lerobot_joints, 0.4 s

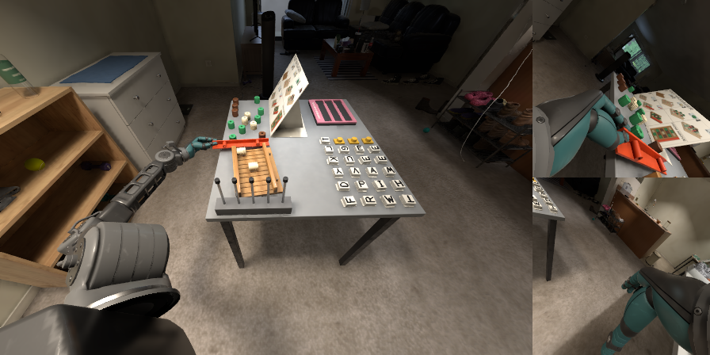R joints 22 114 -14 132 88 -53 43, 433 -365 162, 0 0 -100, 100 0 0, 96, tips 15 -12 123, 21 106 124, 4 106 125, -13 107 122. L joints 133 147 -119 87 135 -28 10, 285 784 33, 96 -26 -8, -25 -96 11, 0, tips 15 -38 124, 24 -50 125, 7 -52 125, -10 -43 56. Torso joints 224. Base. Head 63 49. Camera 195 70 555, 30 59 -75, 89 -45 0
{"right_j1.pos": 22.5, "right_j2.pos": 113.8, "right_j3.pos": -14.5, "right_j4.pos": 132.4, "right_j5.pos": 88.3, "right_j6.pos": -52.7, "right_j7.pos": 43.0, "right_grip.pos": 100, "right_thumb_x.pos": 14.9, "right_thumb_y.pos": -12.0, "right_thumb_z.pos": 123.1, "right_index_x.pos": 21.1, "right_index_y.pos": 105.6, "right_index_z.pos": 124.2, "right_middle_x.pos": 3.9, "right_middle_y.pos": 106.2, "right_middle_z.pos": 125.3, "right_ring_x.pos": -12.5, "right_ring_y.pos": 106.7, "right_ring_z.pos": 121.6, "left_j1.pos": 133.2, "left_j2.pos": 146.5, "left_j3.pos": -118.5, "left_j4.pos": 86.6, "left_j5.pos": 134.9, "left_j6.pos": -28.4, "left_j7.pos": 10.2, "left_grip.pos": 0, "left_thumb_x.pos": 15.3, "left_thumb_y.pos": -37.7, "left_thumb_z.pos": 124.0, "left_index_x.pos": 24.2, "left_index_y.pos": -50.1, "left_index_z.pos": 125.4, "left_middle_x.pos": 7.5, "left_middle_y.pos": -52.1, "left_middle_z.pos": 124.7, "left_ring_x.pos": -9.9, "left_ring_y.pos": -42.9, "left_ring_z.pos": 55.7, "t1.pos": 223.5, "forward.pos": 0.0, "left.pos": 0.0, "turn_left.pos": 0.0, "pan.pos": 63.0, "tilt.pos": 48.7}

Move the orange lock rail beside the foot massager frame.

{"right_j1.pos": 22.4, "right_j2.pos": 113.8, "right_j3.pos": -14.6, "right_j4.pos": 132.5, "right_j5.pos": 88.1, "right_j6.pos": -52.5, "right_j7.pos": 43.1, "right_grip.pos": 100, "right_thumb_x.pos": 14.9, "right_thumb_y.pos": -11.9, "right_thumb_z.pos": 123.1, "right_index_x.pos": 21.1, "right_index_y.pos": 105.6, "right_index_z.pos": 124.2, "right_middle_x.pos": 3.9, "right_middle_y.pos": 106.2, "right_middle_z.pos": 125.3, "right_ring_x.pos": -12.6, "right_ring_y.pos": 106.7, "right_ring_z.pos": 121.6, "left_j1.pos": 134.1, "left_j2.pos": 147.0, "left_j3.pos": -119.3, "left_j4.pos": 85.7, "left_j5.pos": 135.0, "left_j6.pos": -28.4, "left_j7.pos": 8.6, "left_grip.pos": 0, "left_thumb_x.pos": 21.4, "left_thumb_y.pos": -73.8, "left_thumb_z.pos": 105.0, "left_index_x.pos": 17.5, "left_index_y.pos": -28.7, "left_index_z.pos": 113.9, "left_middle_x.pos": 4.7, "left_middle_y.pos": -38.0, "left_middle_z.pos": 116.7, "left_ring_x.pos": -9.9, "left_ring_y.pos": -42.9, "left_ring_z.pos": 55.7, "t1.pos": 224.5, "forward.pos": 0.0, "left.pos": 0.0, "turn_left.pos": 0.0, "pan.pos": 62.9, "tilt.pos": 48.7}
